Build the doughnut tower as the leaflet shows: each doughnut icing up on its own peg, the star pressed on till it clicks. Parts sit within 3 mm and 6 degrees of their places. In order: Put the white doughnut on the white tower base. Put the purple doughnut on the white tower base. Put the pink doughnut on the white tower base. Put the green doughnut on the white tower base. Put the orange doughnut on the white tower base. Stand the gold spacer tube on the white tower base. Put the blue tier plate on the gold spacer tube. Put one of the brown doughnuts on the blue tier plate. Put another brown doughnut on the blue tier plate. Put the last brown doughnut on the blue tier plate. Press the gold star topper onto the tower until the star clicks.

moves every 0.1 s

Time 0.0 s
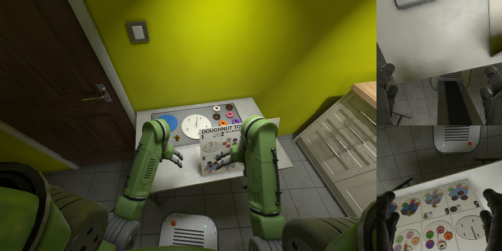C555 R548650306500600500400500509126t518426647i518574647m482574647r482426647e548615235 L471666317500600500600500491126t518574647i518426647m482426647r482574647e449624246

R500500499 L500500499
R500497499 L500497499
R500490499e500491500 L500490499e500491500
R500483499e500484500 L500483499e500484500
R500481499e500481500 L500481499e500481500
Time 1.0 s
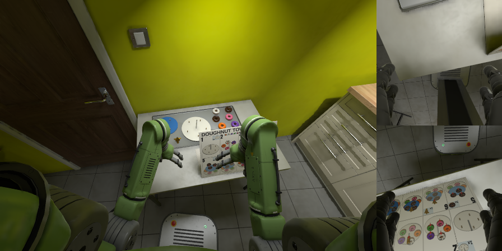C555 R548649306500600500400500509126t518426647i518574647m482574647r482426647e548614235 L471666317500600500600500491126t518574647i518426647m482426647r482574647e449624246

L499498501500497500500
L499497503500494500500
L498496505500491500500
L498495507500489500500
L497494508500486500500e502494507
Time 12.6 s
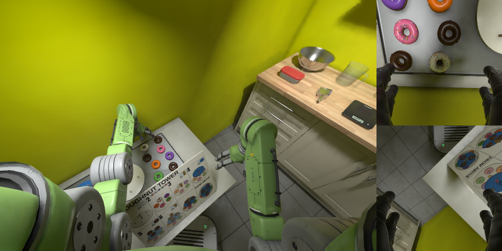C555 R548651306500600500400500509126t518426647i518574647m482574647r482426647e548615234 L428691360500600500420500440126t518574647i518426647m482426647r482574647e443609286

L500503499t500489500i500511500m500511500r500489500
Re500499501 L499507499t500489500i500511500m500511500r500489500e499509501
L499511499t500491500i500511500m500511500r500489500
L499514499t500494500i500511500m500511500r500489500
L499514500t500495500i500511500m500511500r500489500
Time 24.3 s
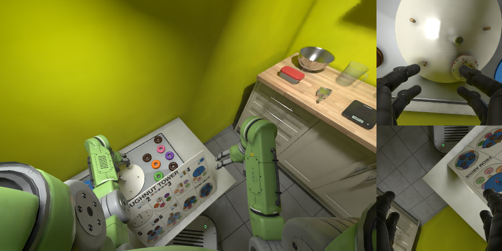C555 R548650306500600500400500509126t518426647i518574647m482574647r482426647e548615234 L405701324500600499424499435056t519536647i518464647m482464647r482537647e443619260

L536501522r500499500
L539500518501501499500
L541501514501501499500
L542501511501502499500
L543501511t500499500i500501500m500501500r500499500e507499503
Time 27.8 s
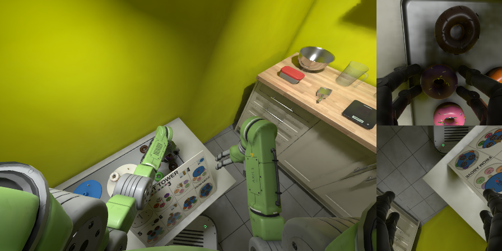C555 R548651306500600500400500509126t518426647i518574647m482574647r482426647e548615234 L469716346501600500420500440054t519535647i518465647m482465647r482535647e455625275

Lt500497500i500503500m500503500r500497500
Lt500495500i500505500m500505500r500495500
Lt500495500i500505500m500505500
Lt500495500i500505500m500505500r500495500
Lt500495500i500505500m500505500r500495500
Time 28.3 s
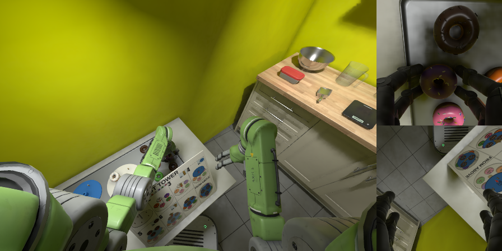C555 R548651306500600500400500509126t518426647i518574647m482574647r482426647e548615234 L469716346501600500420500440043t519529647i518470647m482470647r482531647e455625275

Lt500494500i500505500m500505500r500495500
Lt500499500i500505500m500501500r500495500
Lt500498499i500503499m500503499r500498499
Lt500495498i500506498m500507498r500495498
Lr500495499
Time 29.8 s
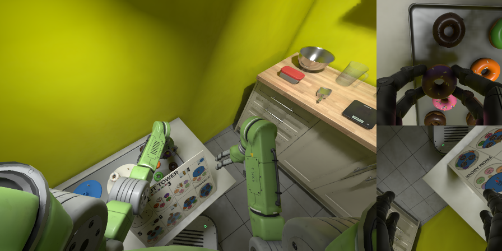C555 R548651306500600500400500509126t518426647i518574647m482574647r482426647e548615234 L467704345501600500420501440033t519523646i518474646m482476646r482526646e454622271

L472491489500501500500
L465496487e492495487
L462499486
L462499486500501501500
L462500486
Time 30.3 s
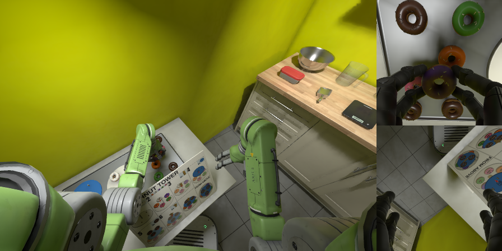C555 R548651306500600500400500509126t518426647i518574647m482574647r482426647e548615234 L450702339501600500419501441033t519523646i518474646m482476646r482526646e450620264

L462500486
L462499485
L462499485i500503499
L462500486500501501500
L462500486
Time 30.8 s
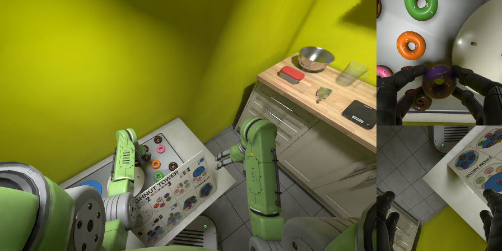C555 R548651306500600500400500509126t518426647i518574647m482574647r482426647e548615234 L430702332501600501419501442032t519523646i518475646m482476646r482526646e447620259

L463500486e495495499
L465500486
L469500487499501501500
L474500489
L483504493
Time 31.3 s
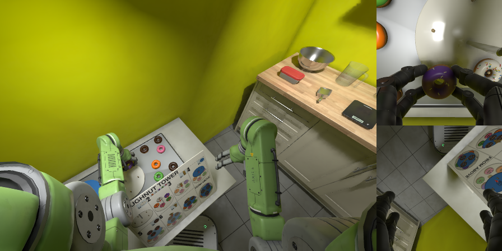C555 R548651306500600500400500509126t518426647i518574647m482574647r482426647e548615234 L412702326501600500418501443032t519523646i518475646m482476646r482526646e445619259

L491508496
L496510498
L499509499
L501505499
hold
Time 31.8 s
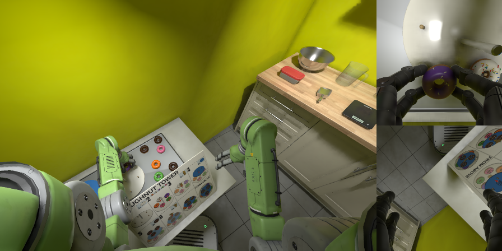C555 R548651306500600500400500509126t518426647i518574647m482574647r482426647e548615234 L410707325500600500418500443032t519523646i518475646m482476646r482526646e444620260

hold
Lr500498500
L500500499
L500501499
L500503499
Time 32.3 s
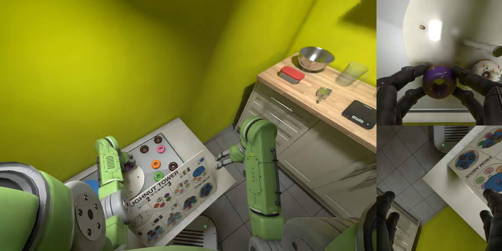C555 R548651306500600500400500509126t518426647i518574647m482574647r482426647e548615234 L410707325500600500418500443032t519523646i518475646m482476646r482526646e444620260

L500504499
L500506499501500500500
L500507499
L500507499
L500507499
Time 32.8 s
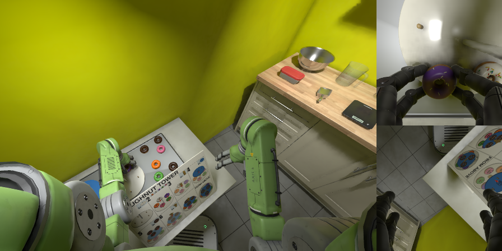C555 R548651306500600500400500509126t518426647i518574647m482574647r482426647e548615234 L410711325500600500418500443032t519523646i518475646m482476646r482526646e444622260

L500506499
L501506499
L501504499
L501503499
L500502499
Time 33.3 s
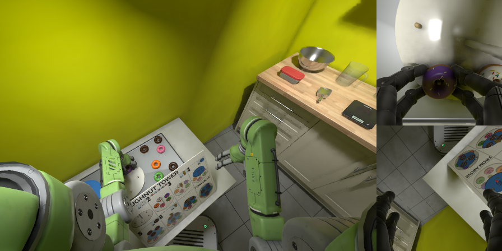C555 R548651306500600500400500509126t518426647i518574647m482574647r482426647e548615234 L410713325500600500418500443032t519523646i518475646m482476646r482526646e443623261

hold
Li500501500
Lm500501500r500499500
Lt500501500i500499500m500499500r500501500
Lt500502500m500498500r500502500
Lt500503500i500498500m500497500r500503500
Lt500503500i500497500m500497500r500503500
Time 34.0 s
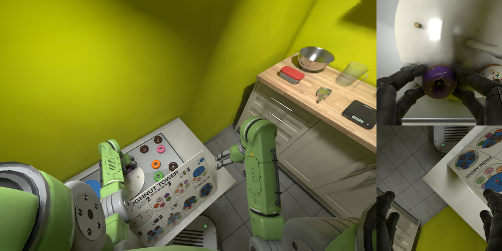C555 R548651306500600500400500509126t518426647i518574647m482574647r482426647e548615234 L410713325500600501418500443036t519526646i518474646m482474646r482527646e443623261

Lt500506500i500493500m500493500r500507500
Lt500509501i500488501m500488501r500511501
Li500488501m500488501r500512501
Li500489500m500490500r500510500
Lt500502500m500498500r500508500
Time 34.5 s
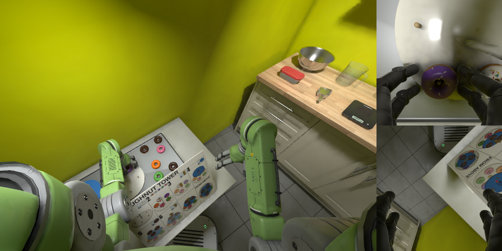C555 R548651306500600500400500509126t518426647i518574647m482574647r482426647e548615234 L410713325500600501418500443058t519535647i518461646m482461647r482539646e443623261

Li500495500m500502500
Li500500501m500502500r500501501
Lt500499500i500503501m500503500r500497501
Lt500496499i500506500m500504499r500494500
hold
Lt500502500m500499500
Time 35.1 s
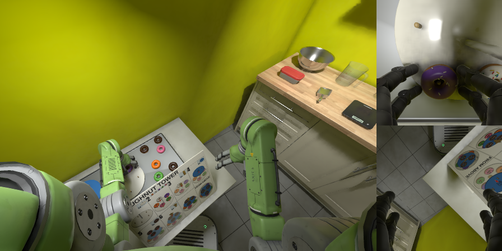C555 R548651306500600500400500509126t518426647i518574647m482574647r482426647e548615234 L410713325500600501418500443054t519532646i518462646m482466646r482538646e443623261

Li500503500m500498501
L501497499
L501492499r500498500
L500485500
L500481500i500499500
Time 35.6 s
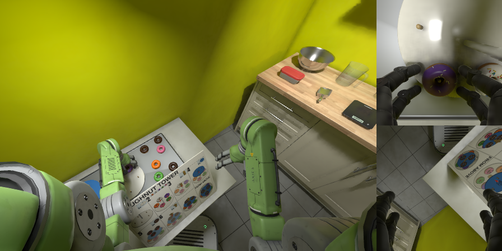C555 R548651306500600500400500509126t518426647i518574647m482574647r482426647e548615234 L410710325500600501418500443055t519536646i518465646m482464647r482536646e444622260

L502479502i500499500r500500501
L507480504499500499500
L515484511
L523491517499499500500
L530495523
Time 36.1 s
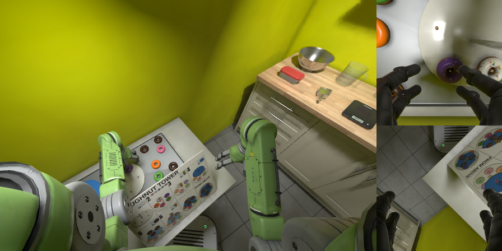C555 R548651306500600500400500509126t518426647i518574647m482574647r482426647e548615234 L416702329500600500418500443055t519536646i518464646m482464647r482536647e445620261

L534498525r500500499e502498514
L536499526501499499500
L537499526i500501500m500501499r500499499
L537499525m500501500r500500501
L536498525500499500500r500500501
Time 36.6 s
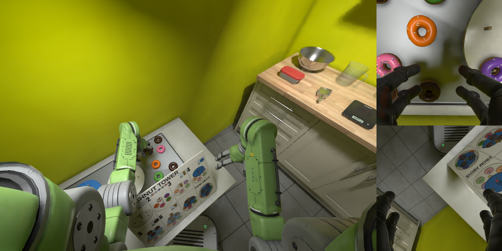C555 R548651306500600500400500509126t518426647i518574647m482574647r482426647e548615234 L434701343500600500419500441055t519536646i518465646m482464646r482535646e446620269

L534498524
L533499523
L530499521501499499500r500500499
L526499518i500501500m500501499r500499499
L520501514t500499500i500500501m500501500
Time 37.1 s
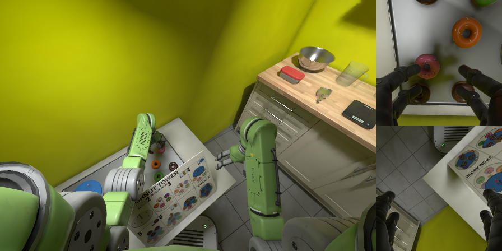C555 R548651306500600500400500509126t518426647i518574647m482574647r482426647e548615234 L450701354500600499420500440055t519536646i518465646m482465647r482535646e450620280

L514503509
L508506504
L503507501i500500499r500501500
L500505499
hold
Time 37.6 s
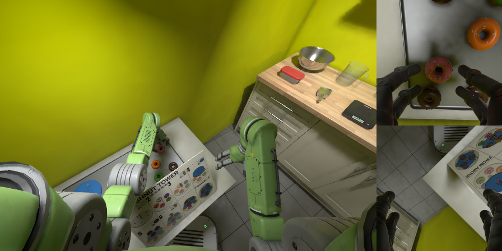C555 R548651306500600500400500509126t518426647i518574647m482574647r482426647e548615234 L454704357500600500420500440054t519535646i518465646m482465647r482535646e451620283

hold
hold
L500502500
L500505500
L500508499
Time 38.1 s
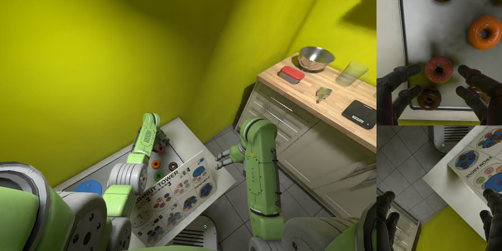C555 R548651306500600500400500509126t518426647i518574647m482574647r482426647e548615234 L454706357501600500420500440054t519535646i518465646m482465647r482535646e451621283

L501511498
L501513499
L500513499e500501504
L500512499
L500510499
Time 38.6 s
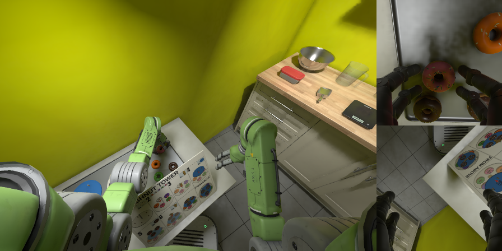C555 R548651306500600500400500509126t518426647i518574647m482574647r482426647e548615234 L454712357501600499420500440054t519535646i518465646m482465647r482535646e451622285

L500508499
L500507499
L500505499
L500503500
L500501500
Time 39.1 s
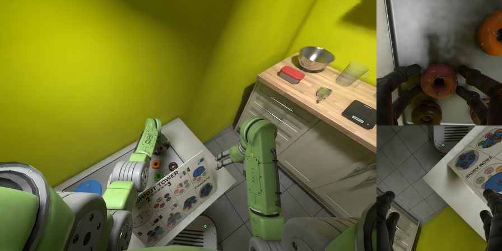C555 R548651306500600500400500509126t518426647i518574647m482574647r482426647e548615234 L454715357501600500420500440054t519535646i518465646m482465647r482535646e451623286

hold
hold
Lt500495500i500504500m500505500r500495500
hold
Lt500495500i500504500m500505500
Lt500495500i500504500m500505499r500496500
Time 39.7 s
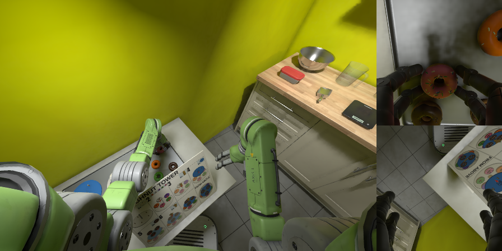C555 R548651306500600500400500509126t518426647i518574647m482574647r482426647e548615234 L454716357501600500420500440046t519530646i518468646m482470647r482531646e451623286

Lt500495500i500504500m500505500r500496500
Lt500501500i500504500m500501500r500496500
Lt500498500i500502500m500503500r500498500
Lt500496499i500504499m500506498r500496499
hold
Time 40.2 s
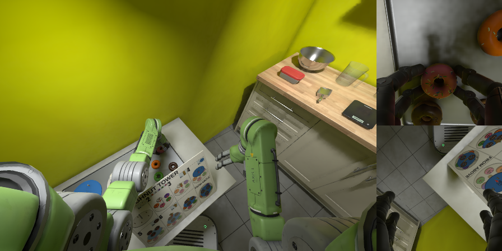C555 R548651306500600500400500509126t518426647i518574647m482574647r482426647e548615234 L454716357501600500420500440041t519528647i518471646m482471647r482529646e451623286

Lm500505499
Lr500496499
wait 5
Le499524490
hold
hold
hold
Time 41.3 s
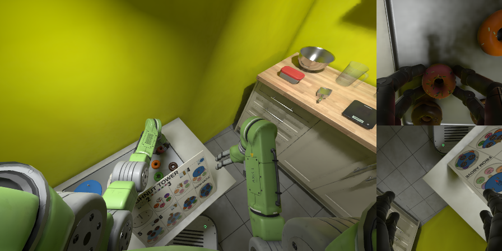C555 R548651306500600500400500509126t518426647i518574647m482574647r482426647e548615234 L454716357501600500420500440038t519526646i518472646m482473646r482527646e451623286

hold
Le499527489
Le499527489
L500496499
L500492499
L500486499
L499483499
L499479497
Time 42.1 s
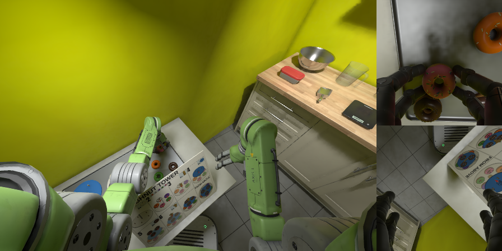C555 R548651306500600500400500509126t518426647i518574647m482574647r482426647e548615234 L454711357501600500420500440038t519526646i518472646m482473646r482527646e451622284

L499477496
L497479490
L495484482
L493490473
L491496466
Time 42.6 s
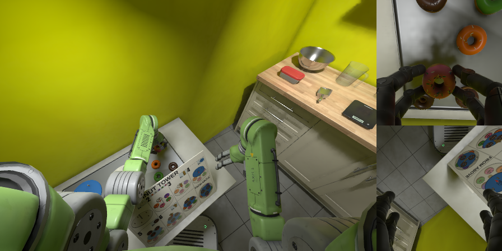C555 R548651306500600500400500509126t518426647i518574647m482574647r482426647e548615234 L452702351501600500420501440038t519526646i518472646m482473646r482527646e450621275

L490499462
L490499461
L490499462
L490500462
L490501462
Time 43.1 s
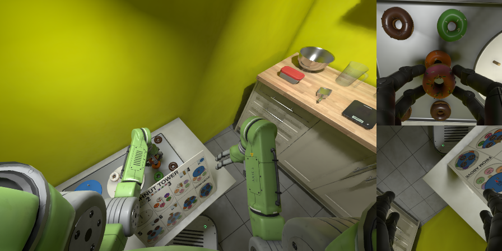C555 R548651306500600500400500509126t518426647i518574647m482574647r482426647e548615234 L447701332501600500420501440038t519526646i518472646m482473646r482527646e450621256

L500499499500500500500
L504499515
hold
L505499519500500500500
hold
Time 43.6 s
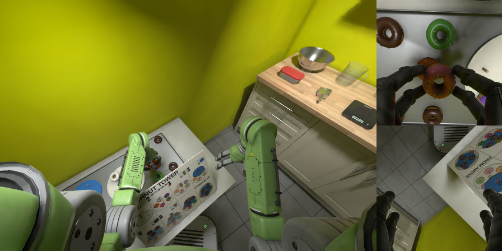C555 R548651306500600500400500509126t518426647i518574647m482574647r482426647e548615235 L446702329501600500420501440038t519526646i518472646m482473646r482527646e450621254

hold
L500499497
L500497498
L500497498
hold
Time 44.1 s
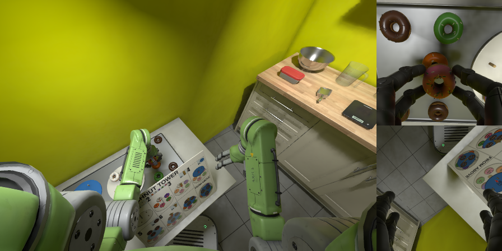C555 R548651306500600500400500509126t518426647i518574647m482574647r482426647e548615234 L447701332501600500420501440038t519526646i518472646m482473646r482527646e450621256

hold
hold
hold
hold
hold
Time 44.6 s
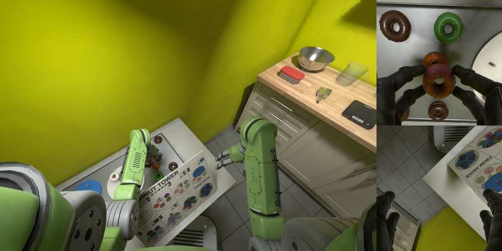C555 R548651306500600500400500509126t518426647i518574647m482574647r482426647e548615234 L447701331501600500420501440038t519526646i518472646m482473646r482527646e450621256

B498498502
B489491510
B479481520
B473475526
B474477524
